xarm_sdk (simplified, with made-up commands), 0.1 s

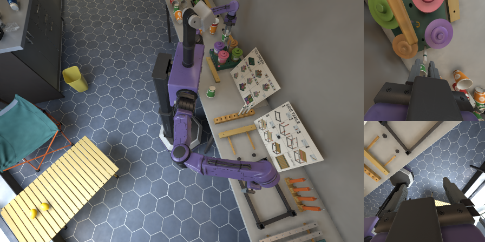R 412 -572 432, 0 0 -100, 0 -100 0, 94. L 305 692 240, 1 0 -100, -99 12 -1, 23. Base. Camera 131 -691 1264, -7 40 -91, 99 17 0
right.set_servo_cartesian([411.9, -571.9, 432.2, 179.8, 0.0, -0.1])
right.set_gripper_position(850)
left.set_servo_cartesian([305.4, 692.3, 240.4, -179.5, 0.2, -96.8])
left.set_gripper_position(212)
base.move(0.0, 0.0, 0.0)

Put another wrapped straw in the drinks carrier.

right.set_servo_cartesian([411.9, -572.4, 431.9, 179.9, 0.0, -0.1])
left.set_servo_cartesian([317.8, 644.0, 281.5, -179.8, 0.1, -100.8])
